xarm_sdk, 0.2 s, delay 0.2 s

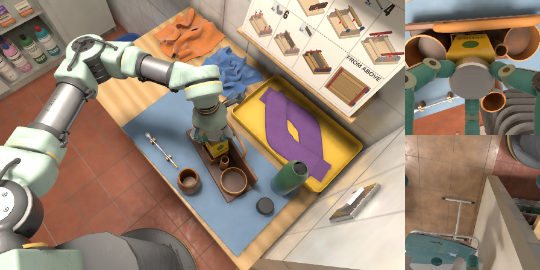R 381 -409 283, 0 0 -100, 0 100 0, 142, tips 0 -82 147, 71 41 147, -71 41 147. L 473 321 193, 11 -9 -99, 56 -82 14, 41, tips 0 29 145, 26 -14 145, -24 -14 145. Base. Camera 331 43 891, 14 38 -92, 93 -36 0
right.set_servo_cartesian([381.2, -409.4, 283.3, 180.0, -0.1, 180.0])
right.set_gripper_position(850)
right.move_thumb(0.0, -81.8, 146.7)
right.move_index(70.8, 40.7, 146.7)
right.move_middle(-70.7, 40.7, 146.7)
left.set_servo_cartesian([472.5, 320.5, 192.8, 171.9, -2.4, 34.5])
left.set_gripper_position(247)
left.move_thumb(0.0, 28.8, 145.1)
left.move_index(25.8, -14.3, 145.4)
left.move_middle(-23.6, -14.2, 145.0)
base.move(0.0, 0.0, 0.0)

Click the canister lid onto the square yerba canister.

right.set_servo_cartesian([381.1, -409.3, 283.3, 180.0, -0.1, 180.0])
left.set_servo_cartesian([469.1, 323.9, 179.3, 172.4, -2.9, 35.0])
left.set_gripper_position(156)
left.move_thumb(0.0, 3.2, 132.9)
left.move_index(-7.0, 5.5, 124.6)
left.move_middle(6.8, 4.1, 126.0)
base.move(0.1, -0.1, 0.0)
